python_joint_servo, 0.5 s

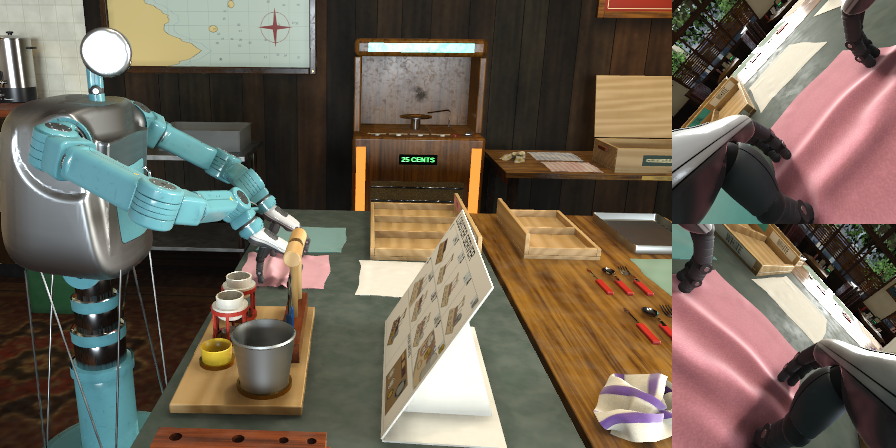R joints 79 30 -97 101 33 -71 83, 526 -99 15, 1 -2 -100, 100 2 1, 63, tips 15 5 125, 21 80 126, 4 86 125. L joints 61 29 -75 102 25 -76 66, 526 94 15, 2 1 -100, -100 9 -2, 61, tips 14 -5 124, 21 -77 126, 4 -86 125. Torso joints 324. Base. Camera 747 -1573 601, -5 96 -28, 100 5 1
right.servo_j([1.373, 0.520, -1.690, 1.765, 0.582, -1.242, 1.457])
right.gripper.move(0.063)
right.move_thumb(0.015, 0.005, 0.125)
right.move_index(0.021, 0.080, 0.126)
right.move_middle(0.004, 0.086, 0.125)
left.servo_j([1.065, 0.510, -1.302, 1.775, 0.435, -1.334, 1.147])
left.gripper.move(0.061)
left.move_thumb(0.014, -0.005, 0.124)
left.move_index(0.021, -0.077, 0.126)
left.move_middle(0.004, -0.086, 0.125)
torso.move(0.324)
base.move(0.000, 0.000, 0.000)

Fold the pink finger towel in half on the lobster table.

right.servo_j([1.368, 0.518, -1.693, 1.758, 0.587, -1.236, 1.453])
right.gripper.move(0.004)
right.move_thumb(0.018, 0.047, 0.117)
right.move_index(0.020, 0.053, 0.119)
right.move_middle(0.005, 0.071, 0.123)
left.servo_j([1.063, 0.508, -1.305, 1.767, 0.438, -1.332, 1.144])
left.gripper.move(0.000)
left.move_thumb(0.019, -0.055, 0.113)
left.move_index(0.021, -0.044, 0.117)
left.move_middle(0.004, -0.064, 0.122)
